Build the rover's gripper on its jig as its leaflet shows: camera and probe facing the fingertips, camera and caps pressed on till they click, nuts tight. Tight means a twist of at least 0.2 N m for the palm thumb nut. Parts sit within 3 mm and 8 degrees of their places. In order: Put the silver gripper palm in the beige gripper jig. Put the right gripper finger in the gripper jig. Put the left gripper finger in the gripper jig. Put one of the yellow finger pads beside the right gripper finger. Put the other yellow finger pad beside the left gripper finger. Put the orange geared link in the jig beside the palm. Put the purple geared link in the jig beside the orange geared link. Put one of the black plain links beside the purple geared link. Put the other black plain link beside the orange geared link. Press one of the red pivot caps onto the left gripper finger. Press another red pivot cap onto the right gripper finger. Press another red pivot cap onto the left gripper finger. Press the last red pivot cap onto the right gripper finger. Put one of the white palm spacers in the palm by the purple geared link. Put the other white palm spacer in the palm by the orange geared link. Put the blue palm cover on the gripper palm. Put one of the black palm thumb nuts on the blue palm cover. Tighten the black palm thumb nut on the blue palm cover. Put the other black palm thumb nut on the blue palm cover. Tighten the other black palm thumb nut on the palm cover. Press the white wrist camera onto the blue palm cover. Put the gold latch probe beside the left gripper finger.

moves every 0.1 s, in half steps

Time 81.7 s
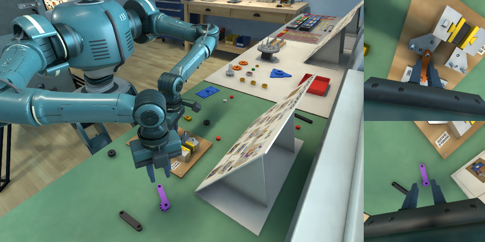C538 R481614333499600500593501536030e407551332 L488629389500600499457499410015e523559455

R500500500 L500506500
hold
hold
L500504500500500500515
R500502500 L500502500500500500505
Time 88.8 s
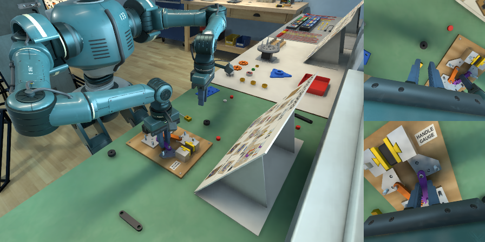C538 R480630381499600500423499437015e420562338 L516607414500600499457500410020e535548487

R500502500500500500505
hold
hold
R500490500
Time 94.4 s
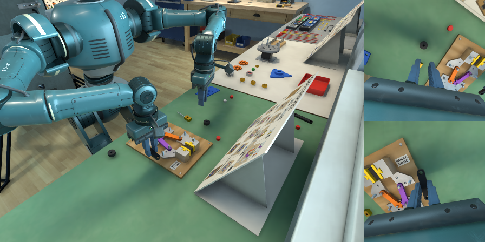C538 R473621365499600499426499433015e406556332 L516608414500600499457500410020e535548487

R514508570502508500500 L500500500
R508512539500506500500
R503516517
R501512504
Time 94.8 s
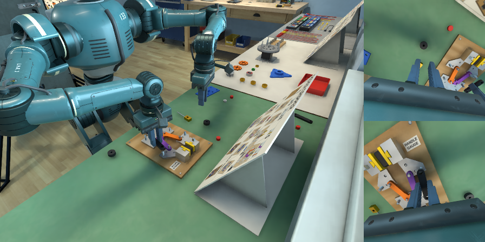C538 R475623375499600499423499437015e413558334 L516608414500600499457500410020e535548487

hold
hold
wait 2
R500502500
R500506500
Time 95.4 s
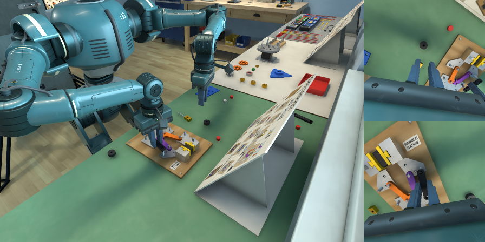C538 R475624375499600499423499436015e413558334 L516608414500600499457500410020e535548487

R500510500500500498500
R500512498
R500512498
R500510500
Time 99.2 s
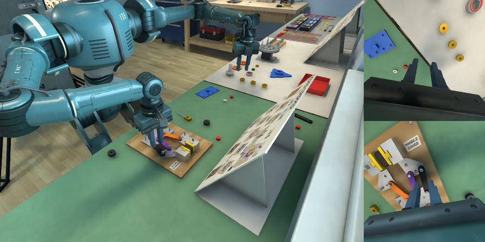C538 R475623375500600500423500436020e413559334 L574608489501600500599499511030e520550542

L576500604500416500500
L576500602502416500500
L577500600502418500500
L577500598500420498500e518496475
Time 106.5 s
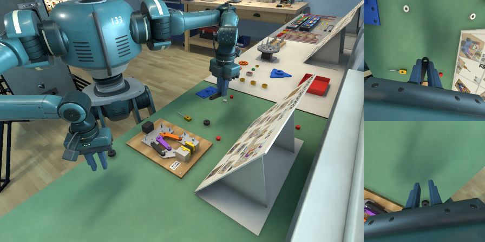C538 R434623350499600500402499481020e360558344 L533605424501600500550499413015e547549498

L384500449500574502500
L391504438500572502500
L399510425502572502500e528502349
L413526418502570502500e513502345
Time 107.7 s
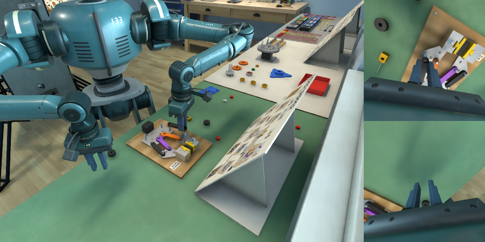C538 R434623350499600500402499481020e360558344 L497622394500600500457500410015e552557445

hold
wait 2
L500502500
L500508500
L500512500498500500500
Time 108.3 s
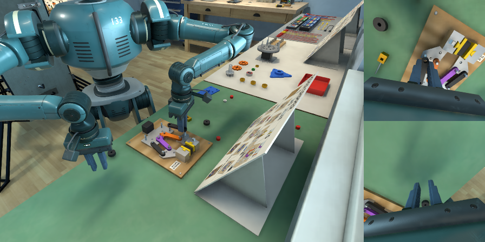C538 R434623350499600500402499481020e360558344 L497623394500600499457499410015e552557445

L500512500
L500510500
L500510500
L500510500
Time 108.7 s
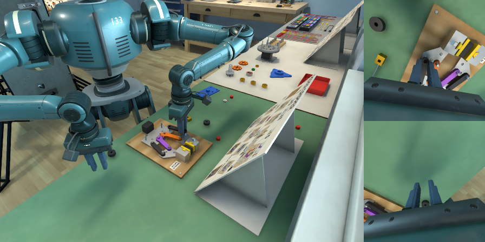C538 R434623350499600500402499481020e360558344 L497626394500600499457499410015e552558445

L500510500
L500512500
L500512500
L500510500
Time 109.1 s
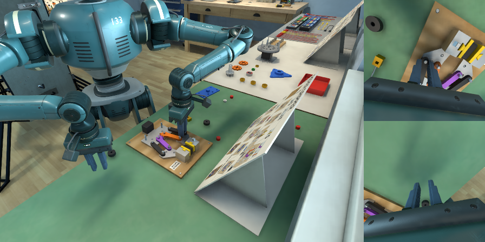C538 R434623350499600500402499481020e360558344 L497628394500600499457499410015e551559445

L500510498
L500508498
L500504500
hold
hold
L500500500
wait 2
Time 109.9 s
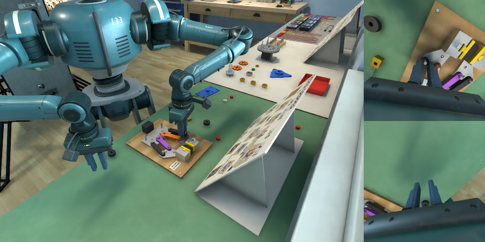C538 R434623350499600500402499481020e360558344 L497629394500600499457499410015e551560445

hold
L500502500500500500514
L500502500500500500505
L502502500
L502498500
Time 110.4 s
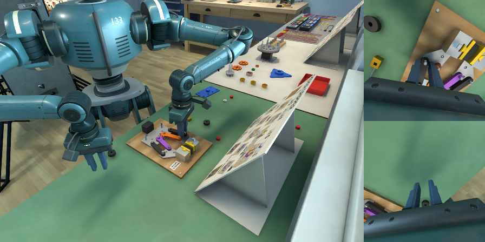C538 R434623350499600500402499481020e360558344 L497629394500600499457499410020e551560445

L502490502
L503476503500498500500
L517456506500492500500
L534444513500486498510
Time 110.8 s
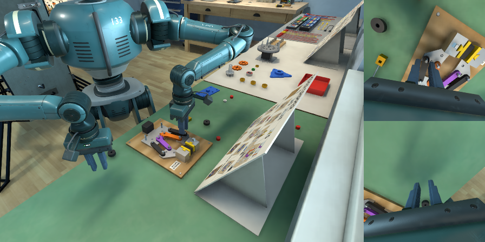C538 R434623350499600500402499481020e360558344 L499624394500600499459499409020e552558447

L562456526500476500500
L589478535500464500500
L607492543500456500500
L617500547502454500500
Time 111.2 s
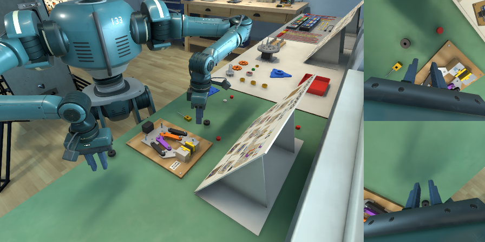C538 R434623350499600500402499481020e360558344 L516618401500600499483499402030e554554466

L619500548502454500500
L619500548500452498500
L619500548500452498500
L619500548500452498500
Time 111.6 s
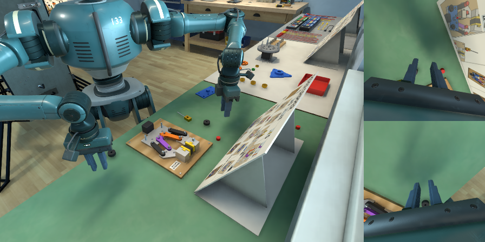C538 R434623350500600500402500481020e360558344 L542618412501600499518499402030e552551486

L621500548500452498500
L618500550500454500500
L619498548500454500500
L619498548500452498500
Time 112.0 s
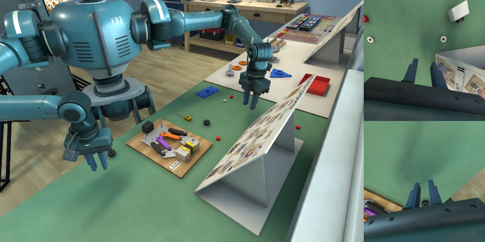C538 R434623350499600500402499481020e360558344 L568617422500600500551499414030e549549494

L619500548500452498500
L617500547500454498500
L613500545500454498500
L606502541500458498500
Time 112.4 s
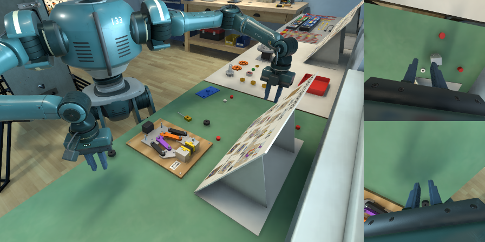C538 R434623350499600500402499481020e360558344 L593617432501600500577499437030e549550493

L585516533500466500500
L560528523500476500500
L534530511500488498500
L512524503500496498500
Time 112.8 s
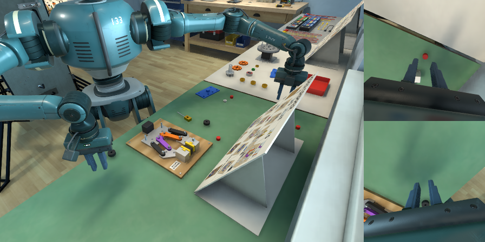C538 R434623350499600500402499481020e360558344 L607622438500600500588500452030e551552487

L502512500500498498500
hold
hold
hold
hold
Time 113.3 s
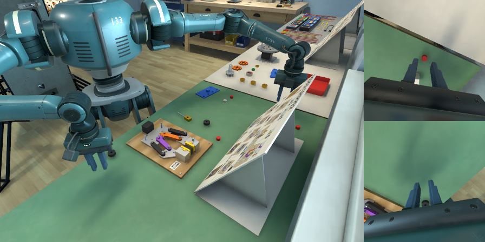C538 R434623350499600500402499481020e360558344 L607623438501600500588499453030e551552487

L500508498
L500518498500502500500
L500534498
L500544500
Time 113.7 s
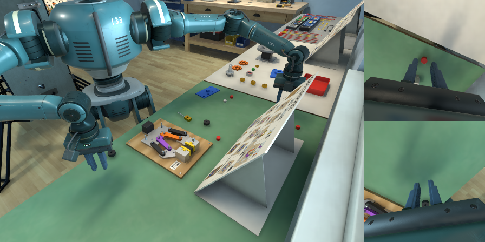C538 R434623350499600500402499481020e360558344 L607629437501600500588499452030e552553486

L500538500
L500524500
L498510500
L500504500
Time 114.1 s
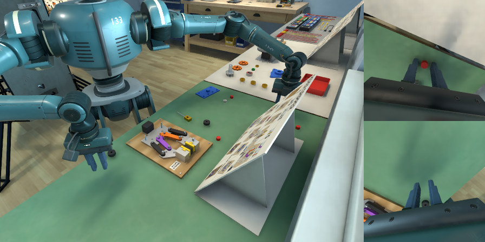C538 R434623350499600500402499481020e360558344 L607633437501600500588499452030e552554484

hold
hold
L500500500500500500470
hold
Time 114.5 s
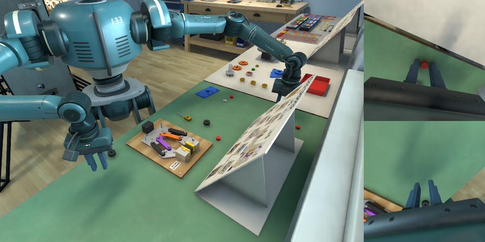C538 R434623350499600500402499481020e360558344 L607633437501600500588499452020e552554484

hold
hold
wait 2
L500490500
L498476500
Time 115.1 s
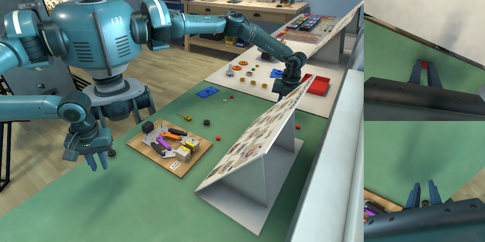C538 R434623350499600500402499481020e360558344 L607633438501600500588499452015e552554484

L489450494500502500500
L474430488500508500500
L445430478500514500500
L417446466500522502500
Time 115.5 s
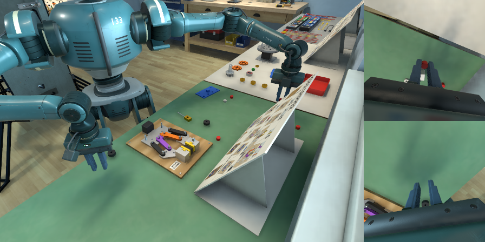C538 R434623350499600500402499481020e360558344 L601620435501600500585499448015e550551490

L399472456502528502500
L388490451502530502500
L380500450500532502500
L378500449500532502500
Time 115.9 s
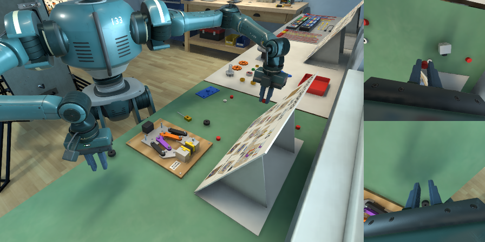C538 R434623350499600500402499481020e360558344 L578616425501600500572499431015e549549494

L380502450500532502500
L380502450500532502500
L378502449500532502500
L378502449500532502500
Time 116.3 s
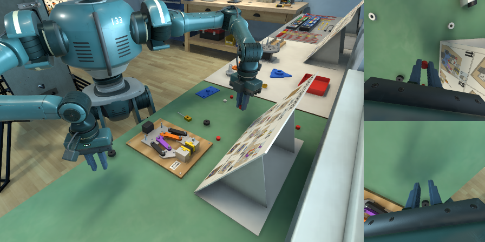C538 R434623350499600500402499481020e360558344 L552616415501600499554499416015e550550490

L380502450500532502500
L382500450502532502500e518518424
L382500448500532500500e515514409
L384498449500532500500
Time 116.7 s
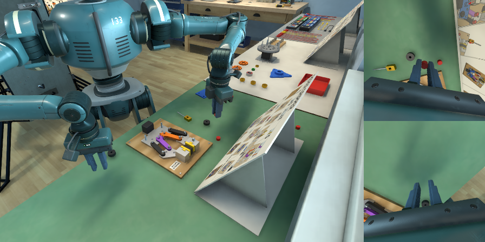C538 R434623350499600500402499481020e360558344 L526616404501600499532499405015e554554474

L386500451500530502500
L393504455500528502500
L413516465500522500500
L438528476500516500500
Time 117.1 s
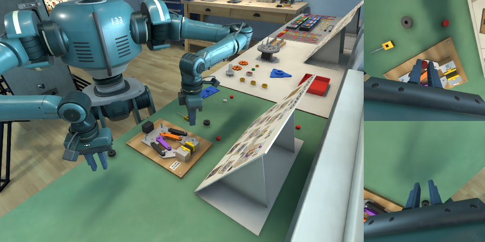C538 R434623350499600500402499481020e360558344 L504617395501600499512499401015e553560452

L466530487500510502500
L487522493
L498512500
L500504500
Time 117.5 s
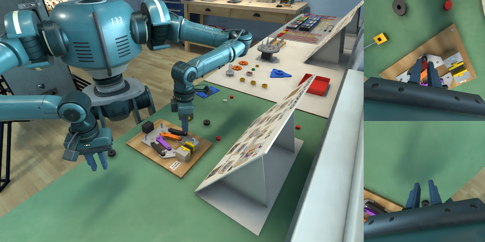C538 R434623350499600500402499481020e360558344 L499622393500600499508499400015e551563447

hold
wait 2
L502502500
L502506500
L502510500
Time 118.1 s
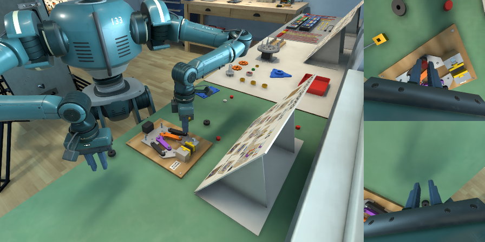C538 R434623350499600500402499481020e360558344 L499623393500600499508499400015e551563448

L500512500
L500510500
L500510500
L500510500
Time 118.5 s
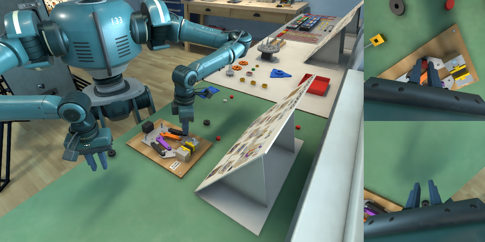C538 R434623350499600500402499481020e360558344 L499625393500600499508499400015e551564448

L500510500
L500512500
L500510500
L500510500
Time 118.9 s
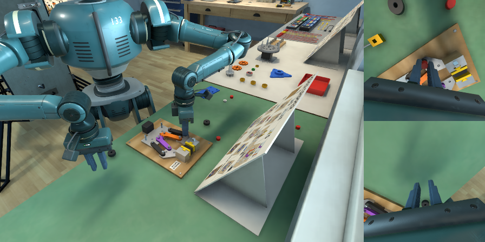C538 R434623350500600500402499481020e360558344 L499626393500600499508499400015e551564448

hold
hold
L502504500500500500514
L500500500500500500507
hold
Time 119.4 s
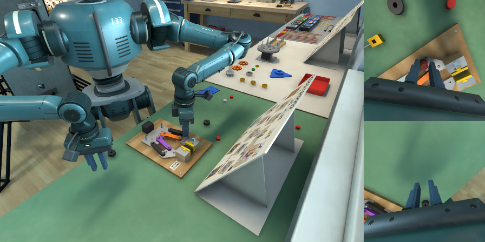C538 R434623350499600500402499481020e360558344 L499627393500600499508499400022e551565448

L500496500
L500488500
L502476500
L510452502500498500500e507472508
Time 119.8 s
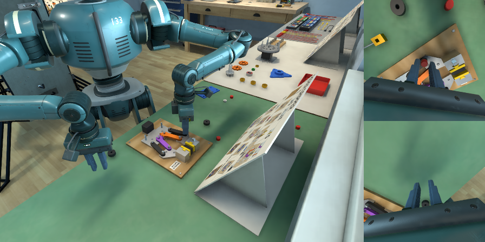C538 R434623350499600500402499481020e360558344 L499623393500600499508499400022e551564448

L525436505500494500508
L552442515500484502500
L578462527501476506500
L598480537498462510500
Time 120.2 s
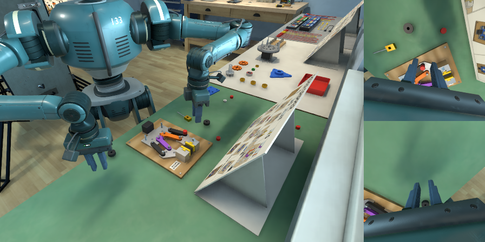C538 R434623350499600500402499481020e360558344 L512612397497600498522499402030e554557459

L609492544496450511500
L615496547496442511500
L614496549496436511500
L615494545492432510500
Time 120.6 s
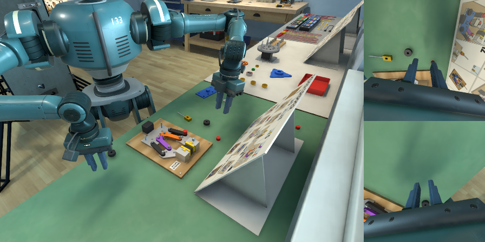C538 R434623350499600500402500481020e360558344 L537611407490599491562499422030e552552484

L617494544490430510500
L620494540488430510500
L623492535488432508500
L625494527487436505500
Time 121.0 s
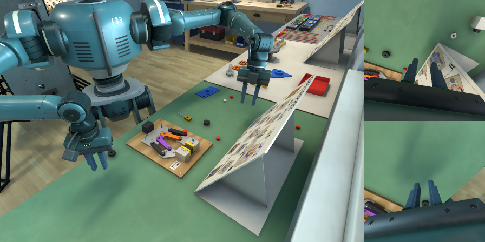C538 R434623350500600500402500481020e360558344 L563610415491597478593500462030e547547498

L627498519487440503500
L629514507489446502500
L629534491492454500500
L624554473494470499500
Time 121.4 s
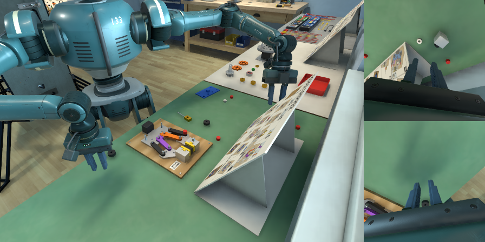C538 R434623350499600500402499481020e360558344 L591614415499595468600500499030e548548496

L616562457497484497500
L592550450e530532396
L568532449500498498500e519524402
L541512462
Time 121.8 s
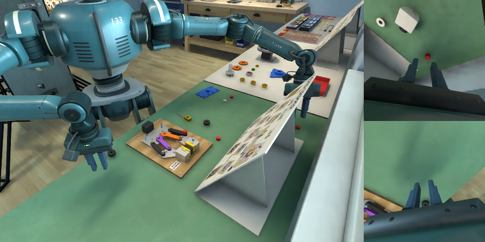C538 R434623350499600500402499481020e360558344 L609623406501595467600500504030e554555475

L517508477
hold
hold
L498500498
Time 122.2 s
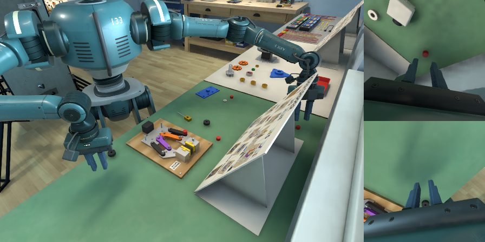C538 R434623350499600500402499481020e360558344 L610623404502595468600500504030e554556471

hold
hold
L500508500
L500516500500502500500
L500532500
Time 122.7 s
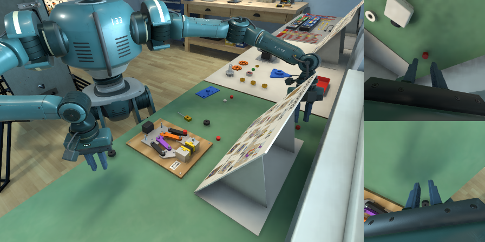C538 R434623350499600500402499481020e360558344 L610626404501595468600500503030e554557470

L502544498
L502538500
L500522500
hold
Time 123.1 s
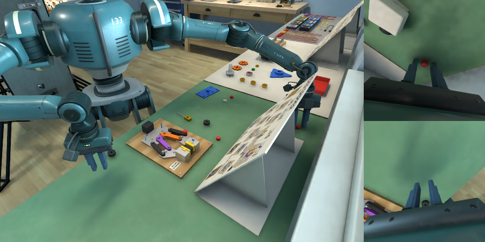C538 R434623350499600500402499481020e360558344 L610633404501595468600500503030e554560468

L500504500
L500502500500500500470
hold
hold
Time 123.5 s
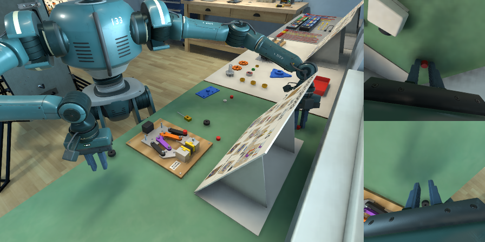C538 R434623350499600500402499481020e360558344 L610633404501595468600500503017e554560468

hold
hold
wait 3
L500494500
L500482500
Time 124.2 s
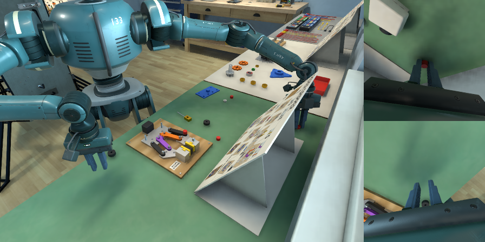C538 R434623350499600500402499481020e360558344 L610632404501595468600500503015e554560468

L498462502500502500500
L492442507500504500500
L483430515500512500500
L468426524500520500500
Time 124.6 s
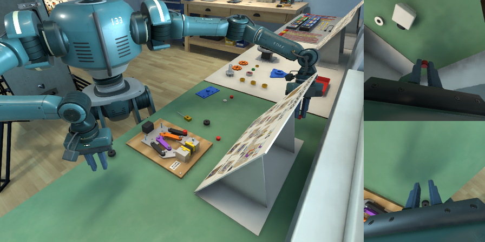C538 R434623350499600500402499481020e360558344 L608619406500595467600499497015e554555473

L450422532500534500500
L435424535500546502500
L423434533500560502500
L418450528502570502500
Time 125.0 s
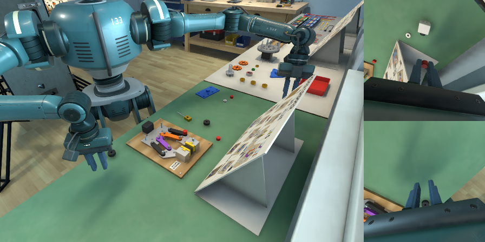C538 R434623350499600500402499481020e360558344 L594604413489595470592499461015e552551486

L416470521502578502500
L413486516500584502500
L412494510500590502500
L413496506500594500500
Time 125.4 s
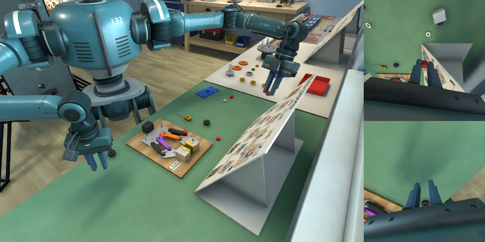C538 R434623350499600500402499481020e360558344 L576601417473595483551499414015e550550490

L415496498500598500500
L417494497502602500500
L420496493502606502500
L422496490500610502500
